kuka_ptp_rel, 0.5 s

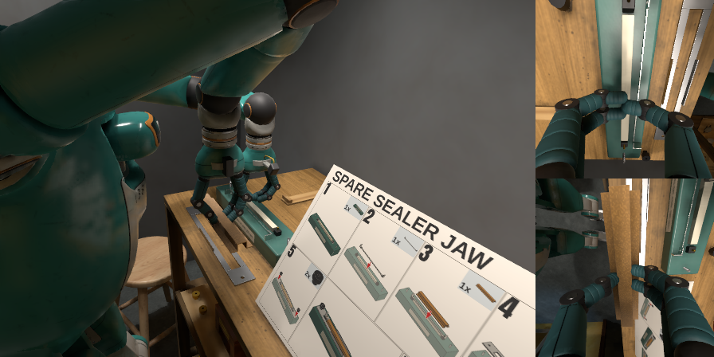R joints 120 46 -105 129 102 -58 88, 290 -60 147, 0 0 -100, 98 18 0, 13, tips 0 -15 145, 12 14 145, -12 14 145. L joints 73 42 -63 106 -103 94 -96, 411 90 81, 0 0 -100, -99 -15 0, 0, tips 0 5 128, 12 -5 129, -12 -5 130. Torso joints 487. Base. Camera 182 -606 486, 31 85 -42, 94 -32 5

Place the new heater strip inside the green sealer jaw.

R: GRIP(0.0)
L: PTP_REL {A1 -1.59, A2 2.80, A3 1.50, A4 3.35, A5 0.28, A6 0.78, A7 11.73}
L: GRIP(7.0)
L: SET_thumb({thumb_x 0.0, thumb_y 12.5, thumb_z 2.9})
L: SET_index({index_x 0.0, index_y -9.4, index_z 1.5})
L: SET_middle({middle_x 0.0, middle_y -11.5, middle_z 1.7})
